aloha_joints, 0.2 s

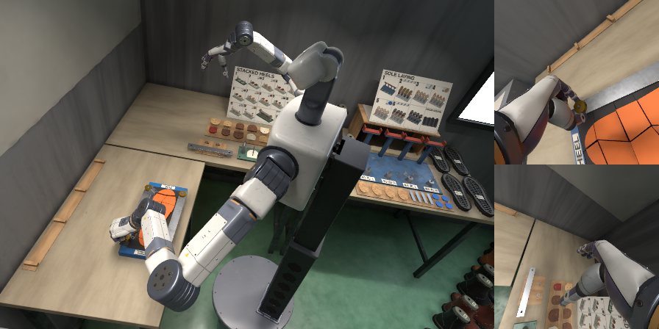R joints 72 62 -43 112 -112 94 -141, 538 -317 432, 0 0 -100, 100 0 0, 96, tips 15 -12 123, 21 106 124, 4 106 125, -13 107 122, -28 104 102. L joints 25 62 -56 109 16 -66 83, 487 351 50, 0 1 -100, -90 -43 0, 13, tips 17 -26 124, 16 -64 126, 7 -45 63, -10 -43 56, -22 -42 51. Torso joints 816. Camera -39 786 1066, 22 -70 -68, -89 -43 16
[0.432, 1.077, -0.985, 1.911, 0.288, -1.144, 1.448, 0.14, 0.017, -0.026, 0.124, 0.016, -0.064, 0.126, 0.007, -0.045, 0.063, -0.010, -0.043, 0.056, -0.022, -0.042, 0.051, 1.260, 1.088, -0.755, 1.961, -1.961, 1.645, -2.457, 1.00, 0.015, -0.012, 0.123, 0.021, 0.106, 0.124, 0.004, 0.106, 0.125, -0.013, 0.107, 0.122, -0.028, 0.104, 0.102, 0.816]

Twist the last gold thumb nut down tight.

[0.432, 1.079, -0.986, 1.911, 0.290, -1.135, 1.440, 0.12, 0.017, -0.025, 0.124, 0.016, -0.065, 0.126, 0.007, -0.045, 0.062, -0.010, -0.043, 0.056, -0.021, -0.042, 0.051, 1.260, 1.089, -0.754, 1.960, -1.961, 1.645, -2.457, 1.00, 0.015, -0.012, 0.123, 0.021, 0.106, 0.124, 0.004, 0.106, 0.125, -0.013, 0.107, 0.122, -0.028, 0.104, 0.102, 0.816]
